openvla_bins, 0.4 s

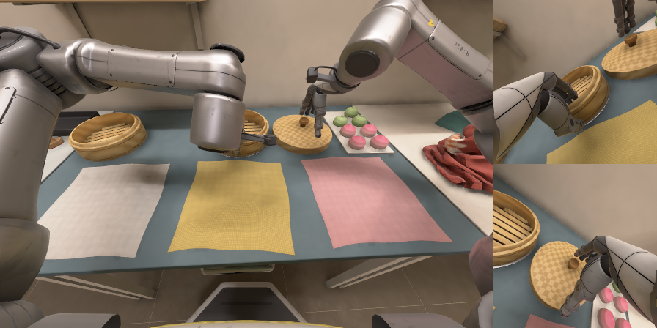R 191 -129 495, 0 70 72, 0 -72 70, 104, tips 9 -10 133, 25 112 135, 7 113 135, -11 113 131. L -26 -57 482, 1 48 88, 0 88 -48, 35, tips 14 -24 134, 26 -76 135, 7 -75 135, -11 -80 131. Base. Head 0 46. Camera 1154, 0 -69 -72

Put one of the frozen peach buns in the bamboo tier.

128 128 128 128 128 128 255 128 128 128 128 128 128 128 128 128 128 128 128 128 128 128 128 128 128 134 127 132 128 127 123 128 128 122 128 128 123 128 128 128 128 128 128
